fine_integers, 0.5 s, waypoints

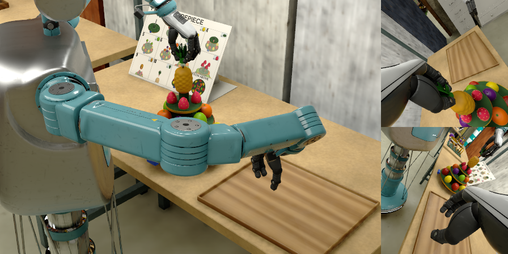R 483 -310 1082, -1 0 -100, -21 98 0, 42, tips 15 18 124, 21 75 126, 4 75 125. L 404 181 1198, -2 5 -100, -78 62 5, 13, tips 15 -31 124, 21 -57 125, 4 -60 125. Base. Camera 30 -1367 1897, 21 84 -51, 97 -26 -2
48279,-30993,108247,3266,-31194,-42,4191,1482,1814,12442,2141,7502,12567,407,7506,12502,40364,18070,119793,13670,-28266,-837,1313,1519,-3050,12433,2122,-5709,12470,437,-6018,12527,0,0,0

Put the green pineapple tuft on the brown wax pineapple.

48287,-30995,108256,3265,-31197,-44,4223,1497,1736,12443,2139,7508,12564,409,7513,12498,40387,18204,119043,13667,-28256,-824,0,1429,-4356,12035,2075,-5164,12271,481,-5374,12241,-2,0,-3
